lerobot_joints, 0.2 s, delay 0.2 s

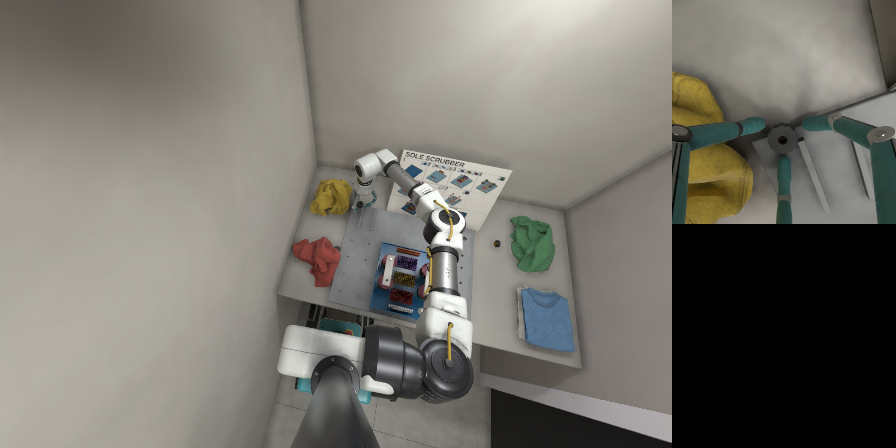R joints 75 12 -92 50 -99 76 5, 640 -8 804, 0 0 -100, -82 -57 0, 46, tips 0 -30 199, 25 14 200, -25 15 200. Torso joints 403. Base. Camera 49 5 1905, 40 7 -92, 16 -99 0
{"j1.pos": 75.2, "j2.pos": 12.0, "j3.pos": -92.2, "j4.pos": 50.0, "j5.pos": -98.6, "j6.pos": 76.0, "j7.pos": 4.6, "grip.pos": 26, "thumb_x.pos": 0.0, "thumb_y.pos": -29.9, "thumb_z.pos": 199.2, "index_x.pos": 25.2, "index_y.pos": 14.4, "index_z.pos": 199.8, "middle_x.pos": -25.4, "middle_y.pos": 15.0, "middle_z.pos": 199.6, "t1.pos": 403.2, "forward.pos": 0.0, "left.pos": 0.0, "turn_left.pos": 0.0}

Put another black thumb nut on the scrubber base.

{"j1.pos": 75.2, "j2.pos": 12.1, "j3.pos": -92.2, "j4.pos": 50.0, "j5.pos": -98.6, "j6.pos": 76.0, "j7.pos": 4.6, "grip.pos": 13, "thumb_x.pos": 0.0, "thumb_y.pos": -17.4, "thumb_z.pos": 199.2, "index_x.pos": 12.7, "index_y.pos": 7.6, "index_z.pos": 199.8, "middle_x.pos": -13.6, "middle_y.pos": 7.9, "middle_z.pos": 199.6, "t1.pos": 403.2, "forward.pos": 0.0, "left.pos": -0.1, "turn_left.pos": 0.0}
